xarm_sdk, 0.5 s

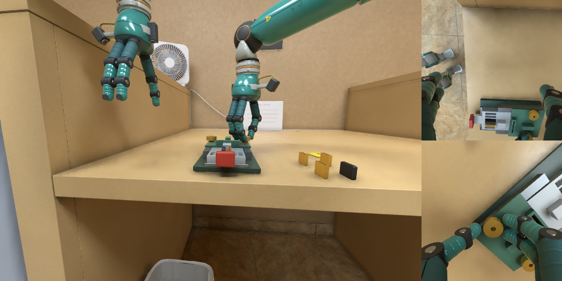R 579 -257 915, 0 0 -100, -43 90 0, 29, tips 0 -23 145, 12 23 147, -12 23 147. L 561 -4 1001, 0 0 -100, 90 -43 0, 126, tips 0 75 145, 12 -74 147, -12 -74 147. Head -18 8. Camera 183 -29 962, 94 -31 -14, -31 -95 0
right.set_servo_cartesian([578.6, -257.0, 915.0, 180.0, 0.2, -154.6])
right.set_gripper_position(195)
right.move_thumb(0.0, -23.3, 145.5)
right.move_index(11.5, 22.8, 147.2)
right.move_middle(-11.5, 22.7, 146.8)
left.set_servo_cartesian([561.0, -3.8, 1000.8, -179.9, 0.2, 64.8])
left.set_gripper_position(850)
left.move_thumb(0.0, 75.1, 145.4)
left.move_index(11.5, -74.1, 146.5)
left.move_middle(-11.5, -74.1, 146.5)
head.move(-18.3, 8.1)

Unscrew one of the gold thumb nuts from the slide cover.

right.set_servo_cartesian([577.2, -256.9, 913.2, 180.1, 0.2, -202.3])
right.set_gripper_position(196)
right.move_thumb(0.0, -23.4, 145.1)
right.move_index(11.5, 22.9, 147.1)
right.move_middle(-11.5, 22.8, 146.8)
left.set_servo_cartesian([560.9, -3.7, 1001.1, -179.9, 0.2, 64.8])
